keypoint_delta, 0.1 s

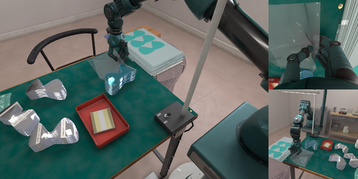R -92 539 762, -2 100 -2, 85 2 53, 0, tips 0 -10 143, 35 7 146, 12 9 147, -12 8 147, -35 7 146. Camera 559, 0 72 70, 100 1 0

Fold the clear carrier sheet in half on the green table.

R504486502497500498489500494t500499500i500500500m500500500r500498499l500500500
